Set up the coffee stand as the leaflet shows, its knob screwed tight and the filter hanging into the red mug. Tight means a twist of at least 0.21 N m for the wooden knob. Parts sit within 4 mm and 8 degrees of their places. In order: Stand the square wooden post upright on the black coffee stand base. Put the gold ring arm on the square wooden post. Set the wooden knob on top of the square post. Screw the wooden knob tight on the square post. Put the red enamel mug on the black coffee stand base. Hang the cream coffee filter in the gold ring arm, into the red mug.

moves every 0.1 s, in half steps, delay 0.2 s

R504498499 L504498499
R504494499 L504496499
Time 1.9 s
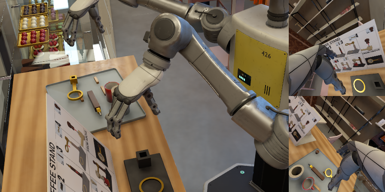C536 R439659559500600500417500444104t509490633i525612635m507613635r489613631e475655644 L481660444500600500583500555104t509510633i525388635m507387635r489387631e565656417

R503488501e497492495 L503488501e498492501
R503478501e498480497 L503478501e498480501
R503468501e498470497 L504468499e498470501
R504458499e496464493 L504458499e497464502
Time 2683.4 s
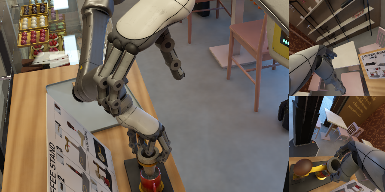C536 R488690447498600498590501456062t512510634i526588636m507588636r489546562e468604532 L491588374500600500583500556104t509510633i525388635m507387635r489387631e575585347

Rm500502499r500499505
R503494501t500501500r500499504
R503474501
R503448501r500499501
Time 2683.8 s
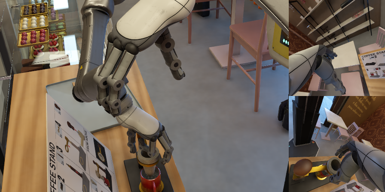C536 R488690447498600498590501456072t511506634i526595636m507595635r489544569e468603532 L491588374500600500583500556104t509510633i525388635m507387635r489387631e575585347

R512426504
R527418508
R542416513
R549424515
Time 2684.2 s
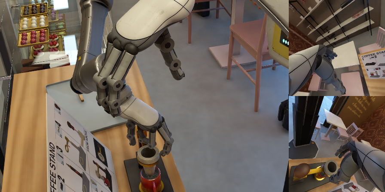C536 R489679447498600498590501456072t511507634i526595636m507595635r489543571e469595535 L491588374500600500583500556104t509510633i525388635m507387635r489387631e575585347

R545438513
R534456511
R519476507
R508490502
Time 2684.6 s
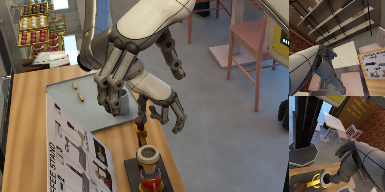C536 R498665450497600498590502456072t511507634i526595636m507595635r489543571e470587539 L491588374500600500583500556104t509510633i525388635m507387635r489387631e575585347

hold
hold
hold
hold
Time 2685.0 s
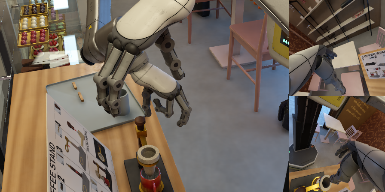C536 R500663450498600498590501456072t511507634i526595636m507595635r489543571e470587540 L491588374500600500583500556104t509510633i525388635m507387635r489387631e575585347

hold
R504500502
hold
R503498501
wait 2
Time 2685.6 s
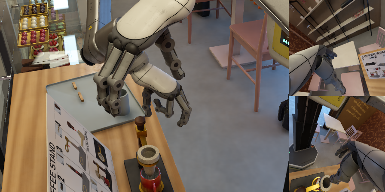C536 R500663451498600498590501456072t511507634i526595636m507595635r489543571e470587540 L491588374500600500583500556104t509510633i525388635m507387635r489387631e575585347

hold
hold
hold
hold
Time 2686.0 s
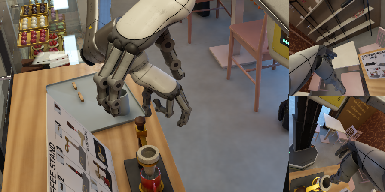C536 R500663450498600498590501456072t511507634i526595636m507595635r489543571e470587540 L491588374500600500583500556104t509510633i525388635m507387635r489387631e575585347

hold
hold
hold
hold
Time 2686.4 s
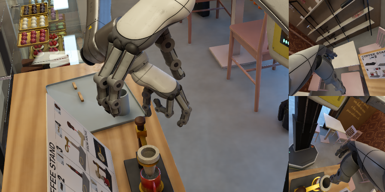C536 R500663450498600498590501456072t511507634i526595636m507595635r489543571e470587540 L491588374500600500583500556104t509510633i525388635m507387635r489387631e575585347

done
